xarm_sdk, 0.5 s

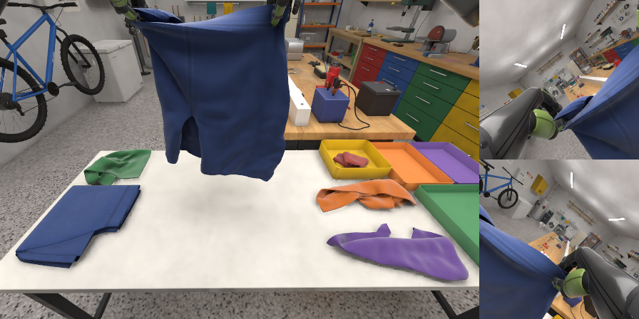R 618 -72 592, 42 7 -91, 89 15 42, 0, tips 17 42 123, 21 58 126, 4 55 125, -13 50 122, -27 53 109. L 620 207 591, 57 -10 -82, -81 14 -58, 0, tips 18 -42 123, 21 -58 125, 4 -55 124, -13 -52 122, -28 -55 109. Base. Head 0 38. Camera 111 1 622, 79 0 -62, 0 -100 0
right.set_servo_cartesian([618.1, -71.5, 592.2, 154.9, 0.1, 99.8])
right.set_gripper_position(0)
right.move_thumb(16.6, 42.4, 122.8)
right.move_index(20.8, 57.5, 125.7)
right.move_middle(4.2, 55.3, 124.9)
right.move_ring(-12.6, 50.5, 121.6)
right.move_little(-27.5, 53.1, 109.1)
left.set_servo_cartesian([619.7, 206.7, 591.4, -144.8, -0.2, -99.9])
left.set_gripper_position(0)
left.move_thumb(17.7, -41.9, 122.6)
left.move_index(21.1, -58.2, 125.4)
left.move_middle(4.0, -55.4, 123.9)
left.move_ring(-12.8, -52.4, 121.6)
left.move_little(-27.6, -54.7, 108.9)
base.move(0.0, 0.0, 0.0)
head.move(0.0, 38.1)

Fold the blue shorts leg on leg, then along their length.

right.set_servo_cartesian([651.7, -76.8, 589.8, 152.6, -0.1, 99.3])
right.move_thumb(16.3, 50.5, 119.4)
right.move_index(20.2, 48.5, 122.6)
right.move_middle(4.3, 52.6, 123.7)
right.move_ring(-12.6, 50.4, 121.6)
right.move_little(-27.4, 53.0, 109.1)
left.set_servo_cartesian([652.6, 202.3, 586.1, -143.3, 0.0, -99.4])
left.move_thumb(16.7, -52.2, 118.6)
left.move_index(20.5, -49.6, 122.4)
left.move_middle(4.1, -53.8, 123.2)
left.move_ring(-12.8, -52.3, 121.6)
left.move_little(-27.5, -55.1, 108.9)
head.move(0.0, 38.2)
